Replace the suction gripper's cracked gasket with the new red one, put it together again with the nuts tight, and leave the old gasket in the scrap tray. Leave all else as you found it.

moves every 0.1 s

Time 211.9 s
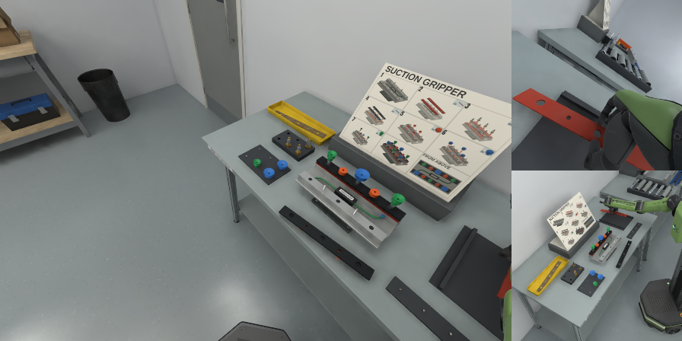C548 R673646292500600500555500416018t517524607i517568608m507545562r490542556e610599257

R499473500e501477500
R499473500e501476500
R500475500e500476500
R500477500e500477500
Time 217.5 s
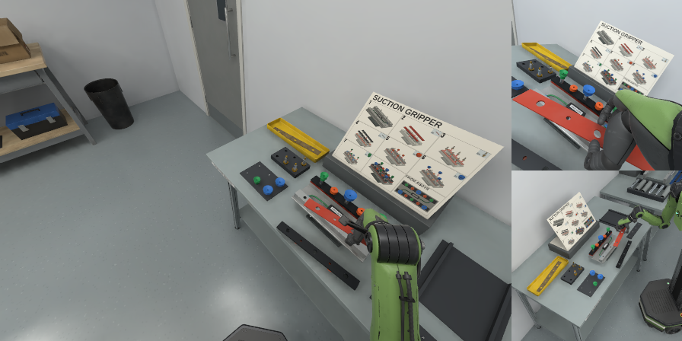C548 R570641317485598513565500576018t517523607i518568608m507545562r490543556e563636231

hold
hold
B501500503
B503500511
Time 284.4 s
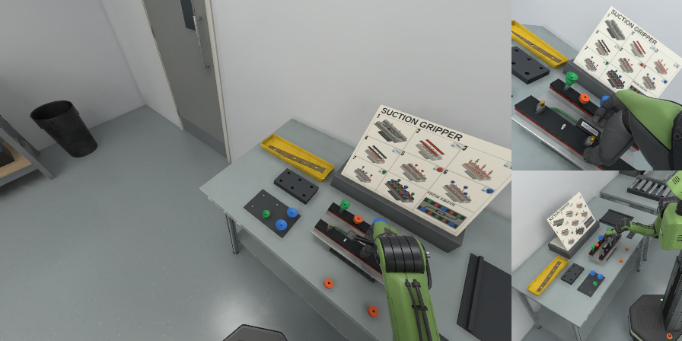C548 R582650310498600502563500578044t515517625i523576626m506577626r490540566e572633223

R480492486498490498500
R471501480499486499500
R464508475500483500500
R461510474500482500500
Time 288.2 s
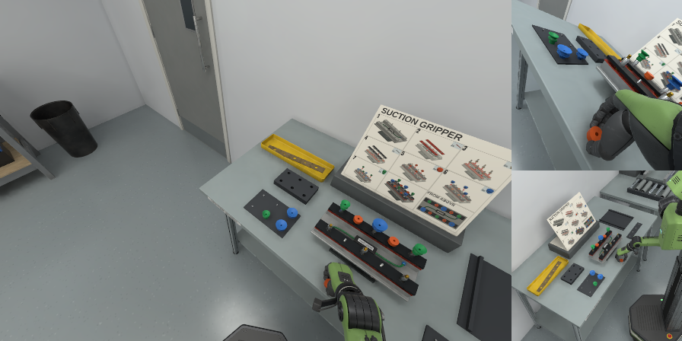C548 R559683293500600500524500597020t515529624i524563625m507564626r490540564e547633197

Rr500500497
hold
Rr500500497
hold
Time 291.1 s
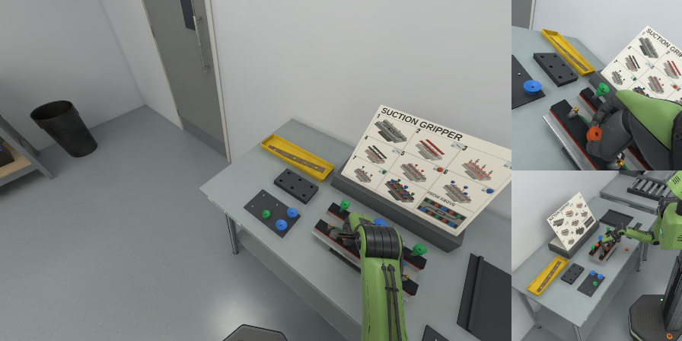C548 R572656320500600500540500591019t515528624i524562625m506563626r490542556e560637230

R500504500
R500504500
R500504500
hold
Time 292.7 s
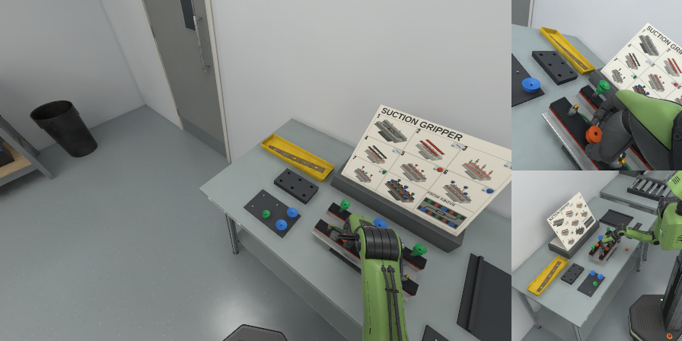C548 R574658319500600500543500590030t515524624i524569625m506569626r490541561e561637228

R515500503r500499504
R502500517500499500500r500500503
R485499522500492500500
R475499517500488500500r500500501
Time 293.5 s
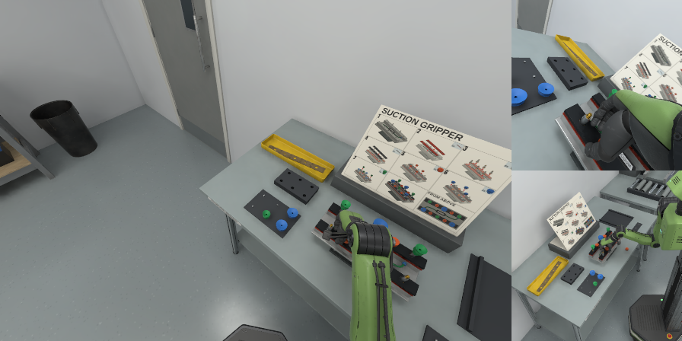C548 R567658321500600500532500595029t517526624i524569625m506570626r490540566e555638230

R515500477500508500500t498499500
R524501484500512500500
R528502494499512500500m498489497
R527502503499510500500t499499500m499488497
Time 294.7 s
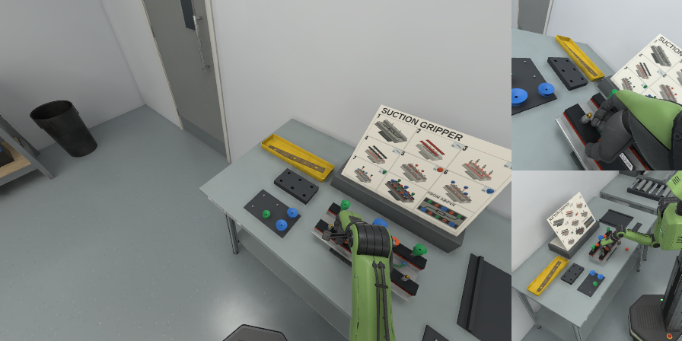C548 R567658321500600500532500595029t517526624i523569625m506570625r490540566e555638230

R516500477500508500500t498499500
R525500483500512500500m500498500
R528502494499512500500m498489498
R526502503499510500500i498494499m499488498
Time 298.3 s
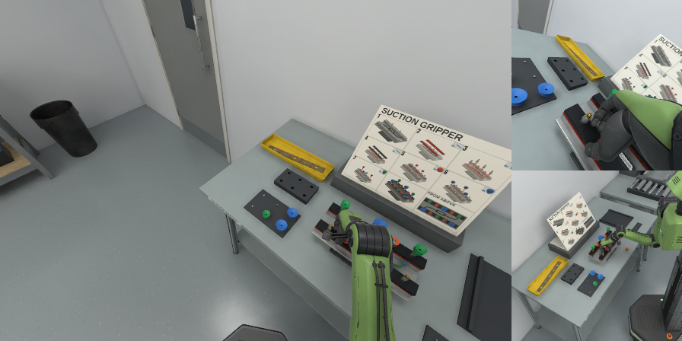C548 R567658321500600500532500595028t517526624i524569626m506569625r490540566e555638230

R515500476500508500500t498499500
R525500483500512500500
R529502494499513500500m498489498
R525502503499510500500i498494499m499487497
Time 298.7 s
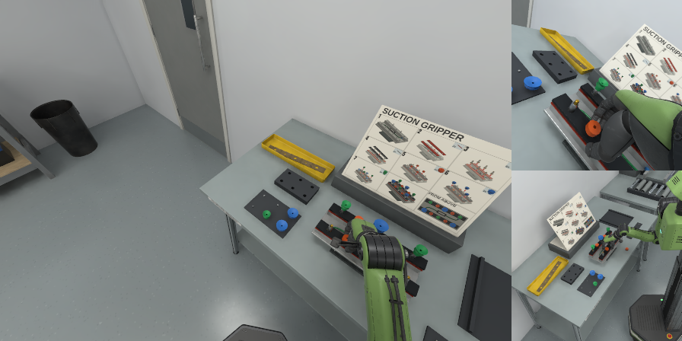C548 R574658315500600501544499590034t515525624i525576626m506571626r490540566e563636224

R506501509499501500500i498491499m500496499
R486500512500493500500i499497499m500501500
R482501509500493500500i500499500
Ri500501500
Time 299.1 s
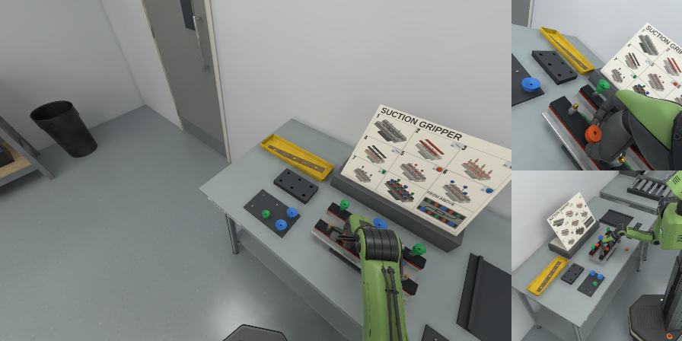C548 R573658319500600500541500591028t515525624i523568625m506569625r490540566e560637228

R499500501500499500500
Ri500501500
hold
hold
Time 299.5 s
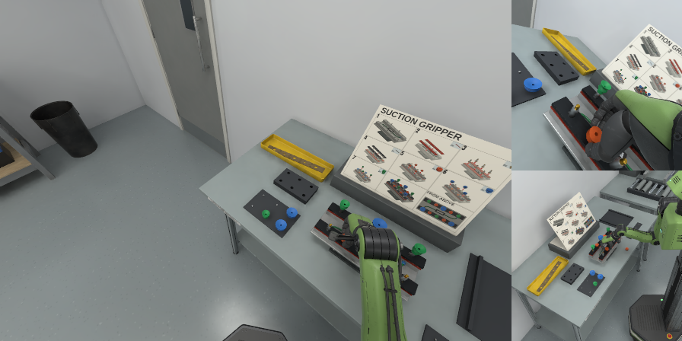C548 R572658320500600500540500592029t515525624i524569625m506569625r490540566e559637229

hold
hold
R500500500
hold
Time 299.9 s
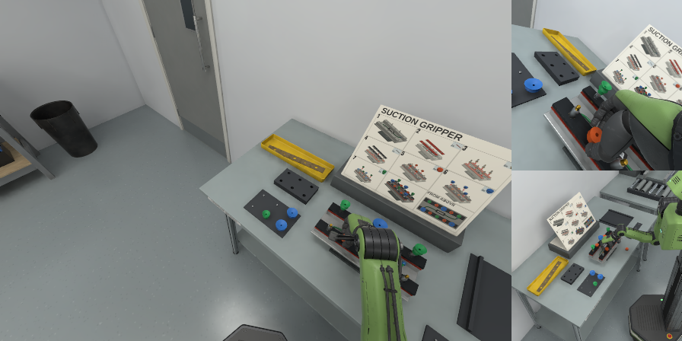C548 R572658320500600500540500592029t515525624i524569625m506569625r490540566e559637229

hold
R511500495500506500500
R521500492500510500500
R517501502500506500500
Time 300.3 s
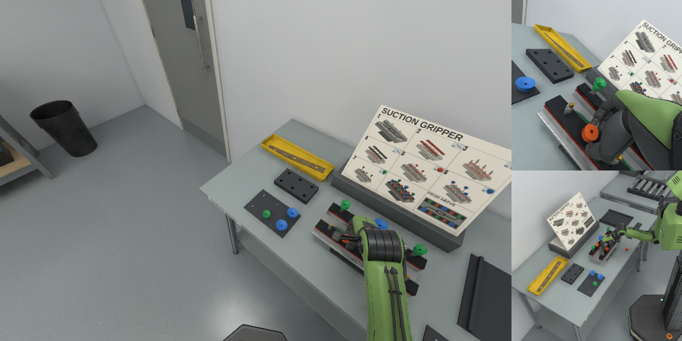C548 R576658318500600500546500589029t515525624i524569625m506569625r490540566e564636227

R502501517500499500500
R485500522500492500500
R475499516500488500500
R471499505501488500500t509506500
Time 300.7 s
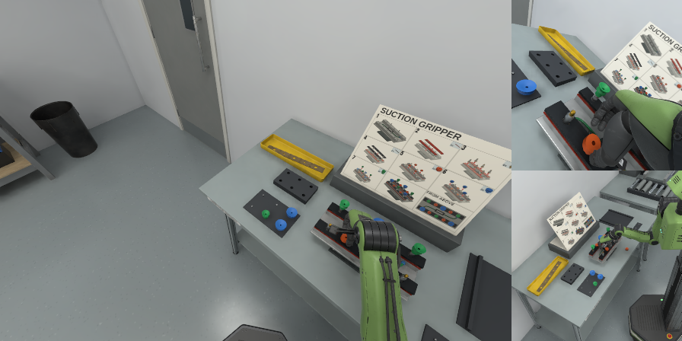C548 R572659324500600499539501592039t504515624i524569625m506569625r490540566e558637234

R475499495501491500500t514512500
R487500483500497500500t507510499
R500500476500502500500t501502500
R515500477500508500500t498499500
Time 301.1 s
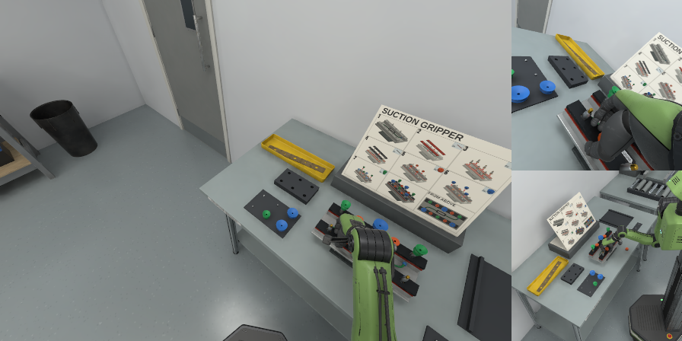C548 R567658319500600500533500594029t518526624i524569625m506571625r490540566e555638227

R524501484500512500500
R528502494499512500500m498489498
R527502503499510500500m499487497
R516501514499505500500i498492499m500495499
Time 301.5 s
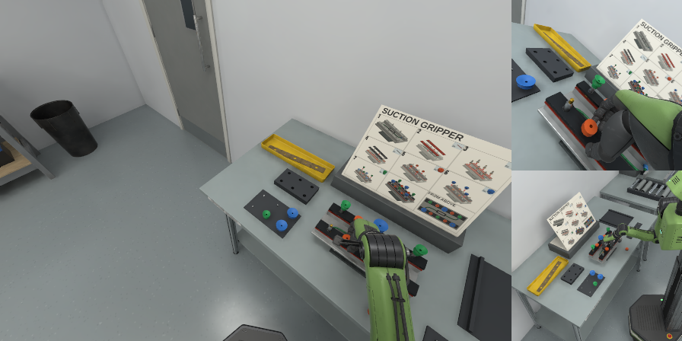C548 R576659316500600500547500588030t516525624i524571626m506568625r490540566e564636225

R502499523500498500500m500501500
R485500524500492500500i500499500
R475500517500488500500i500501500
R472499505501489500500
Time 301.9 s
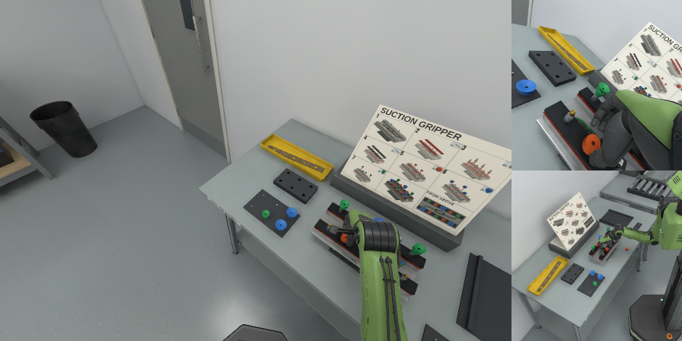C548 R572659324500600499539501592039t504515624i523568625m506569625r490540566e559637234

R474499495501491500500t513512500
R486500484500496500500t508511499
R500500476500502500500t501502500
R516500476500508500500
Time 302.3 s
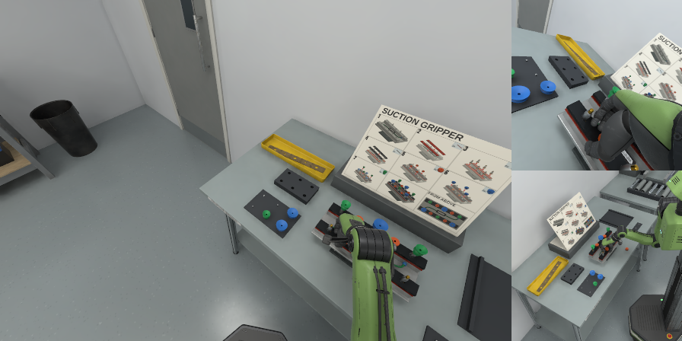C548 R567658319500600500533500594028t518527624i523569625m506571625r490540566e555638227

R525500483500512500500t497498500
R528502494499512500500m498489498
R527502504499510500500t499499500m499487497
R516501515499505500500i498492499m500496499
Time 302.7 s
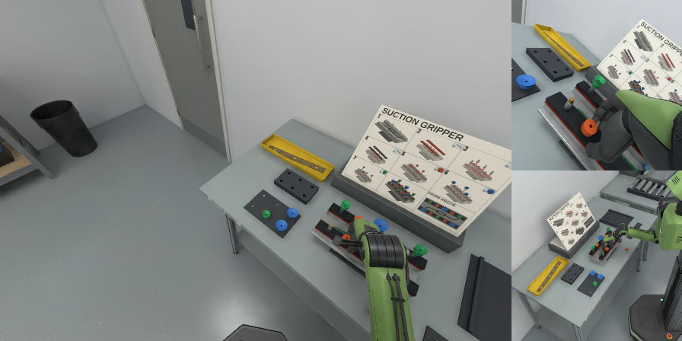C548 R576659317500600500547500589030t515525624i524571625m506568625r490540566e564636225

R502499523500499500500m501500500
R484500523500492500500i500499500m500502501
R475500517500488500500i500501500
R472499505501489500500t509506500
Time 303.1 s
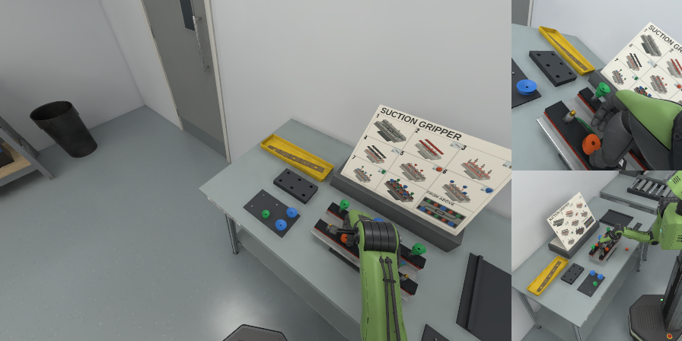C548 R572659324500600499539501592039t504514624i523569625m506569625r490540566e558637234

R475499495501491500500t513512500
R486500484500496500500t508511499
R500501476500502500500t501502500
R515500476500508500500t498499500
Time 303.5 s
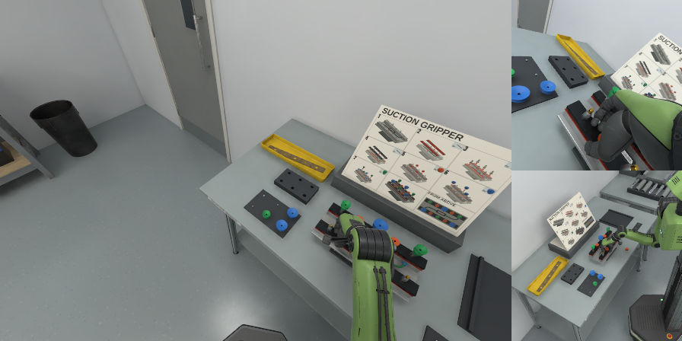C548 R567658319500600500533500594028t518527624i523569625m506570626r490540566e555638227

R524500483500512500500
R528502494499513500500m499489497
R527502504499511500500i499494499m499487496
R516501515499505500500i498491499m500495498
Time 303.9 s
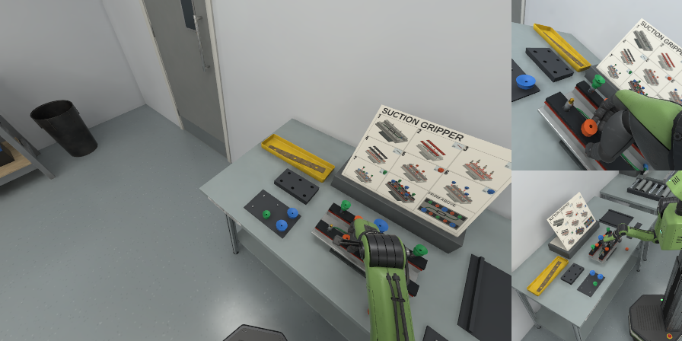C548 R576659317500600500547500588030t515525624i524571625m506568625r490540566e564636225

R502499523500498500500i500497500m500500501
R485500523500492500500i500500501m500502501
R475499517500488500500i500501500m500502501
R471499505501488500500t510505501i500501500
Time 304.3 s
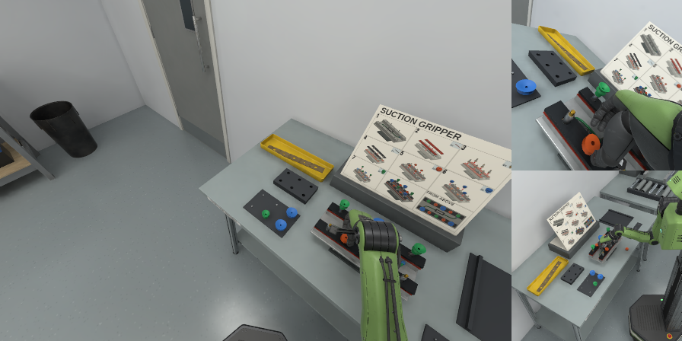C548 R572659324500600499539501592037t502516623i524569626m506569625r490540566e558637234

R474499495501491500500t517510501
R485500484500497500500t513512500
R499500477500502500500t502503500
R516500477500508500500t498499500
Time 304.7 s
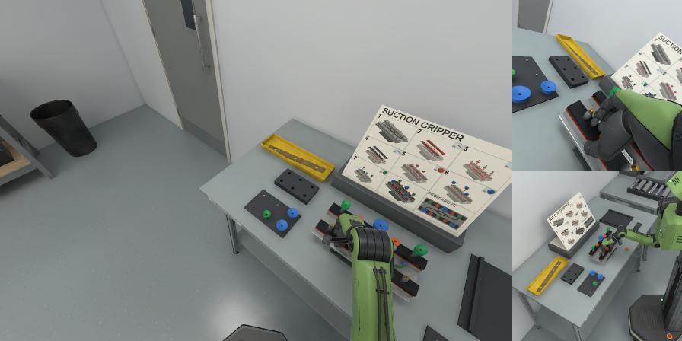C548 R567658318500600500533500594028t519527625i524569625m506570626r490540566e555638227

R526500483500512500500t496498500
R530502494499513500500m498491498
R529502504499511500500m498487497
R521502513499505500500i496494499m499492498
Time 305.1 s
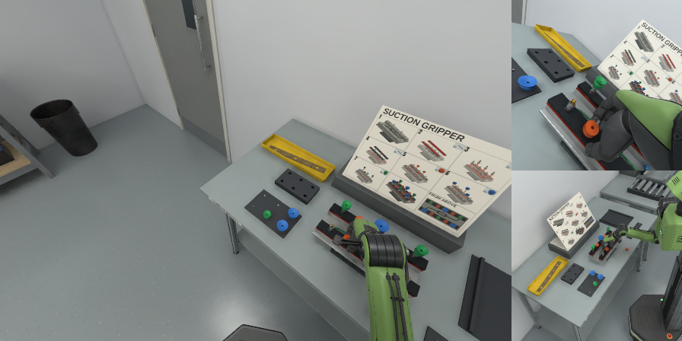C548 R576659317500600500547500588031t515525625i525572626m506569625r490540566e564636225

R505499522500498500500m500499500
R485499523500492500500m500502501
R473499517500489500500
R470499505501489500500t509504500
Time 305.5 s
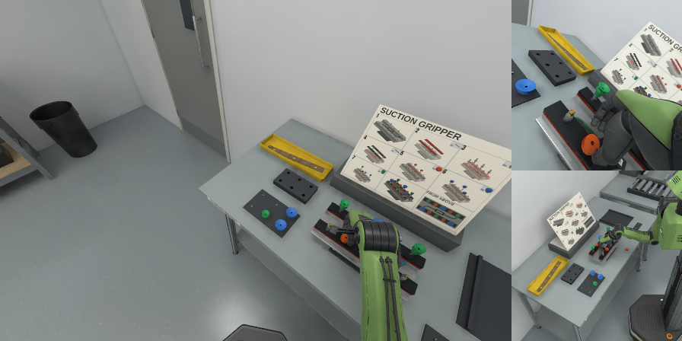C548 R573659324500600499539501592034t498520623i523569625m506569625r490540566e559637234

R473498494501491501500t520506501
R483498485501497500500t523510501
R498500478500502500500t505504500
R516500477500508500500t498500500
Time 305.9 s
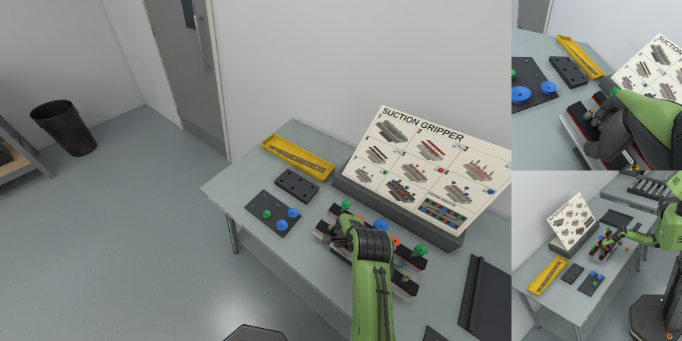C548 R567658319500600500533500594028t520526624i523569625m506569626r490540566e556638227

R527500483500512500500
R532502494499513500500m498493498
R528502502499510500500i499499500m498487497
R509501507499502500500i498494499m499494498
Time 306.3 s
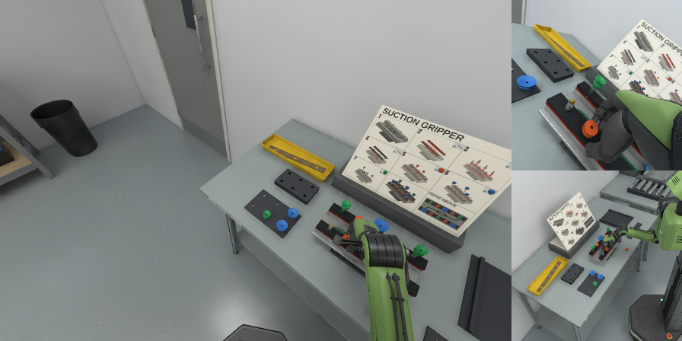C548 R576659316500600500546500589030t516525624i524571626m507569625r490540566e563636225

R488499511500493500500m500499499
R483499509500493500500i500499500m500501500
R491499505m500502501
R499499501500499500500
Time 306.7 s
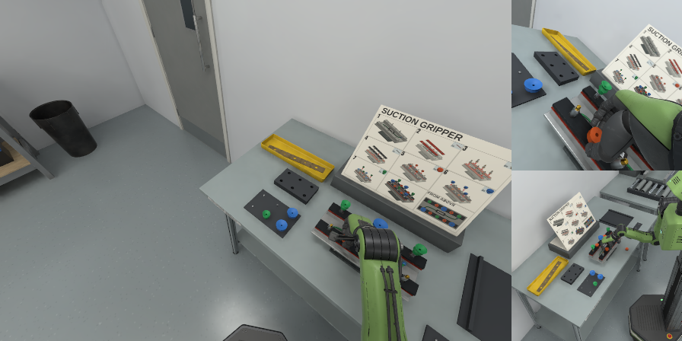C548 R572658320500600500541500591029t516525624i524569625m506569625r490540566e560637228

hold
hold
Rt499496500i500504500m500504500
hold
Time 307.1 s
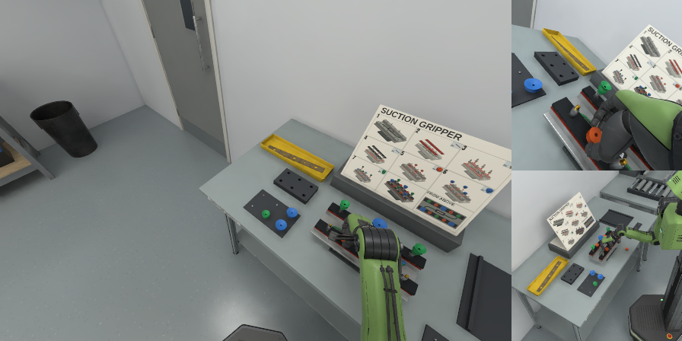C548 R572658320500600500540500592031t515524624i524570625m506570626r490540566e559637229

Ri500504500
Rt500498500
R500498500
R500489500500501500500
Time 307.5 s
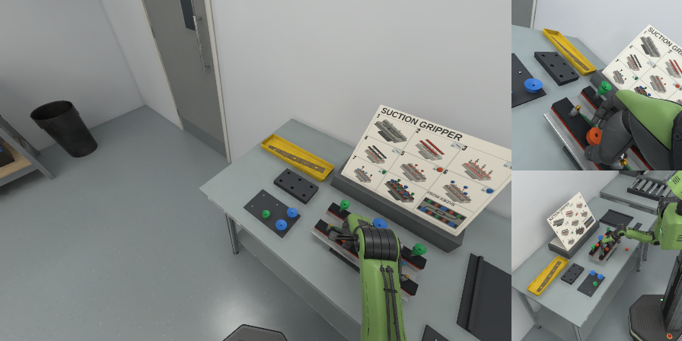C548 R572658320500600500540500592038t515521624i524573625m506573625r490540566e559637229

R500478499500502500500
R502475493500504500500
R505480485500506500500
R510489471499509500500
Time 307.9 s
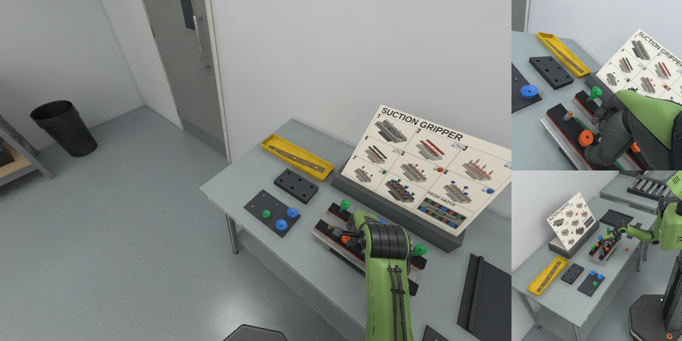C548 R573649317500600501545500589038t515520624i524573625m506573625r490540566e562636230

R515497459499512500500
R517503450500514500500
R518506447500515500500
R517506449499514500500
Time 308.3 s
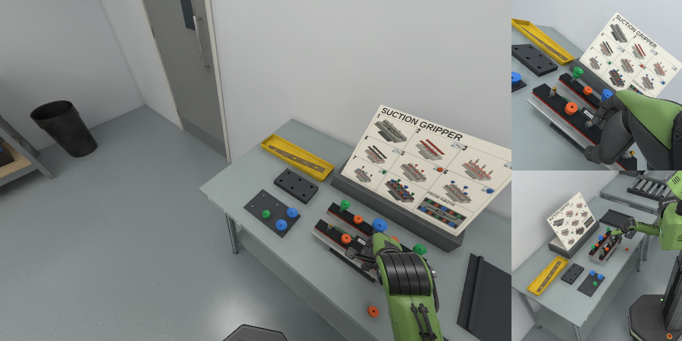C548 R579650298500600501561500579038t515520624i524573625m506573625r490540566e574631211

R516506455499512500500
R513506464498513501500
R510508472497512502500
R508511478499503500500
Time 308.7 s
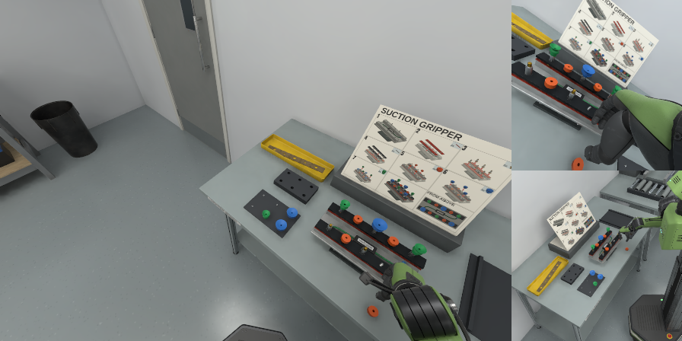C548 R585652282498600499574502567038t515520624i524573625m506573625r490540566e586620196

R506515482501491498500
R505523485502483498500
R503531488501481500500
R501538494500483500500
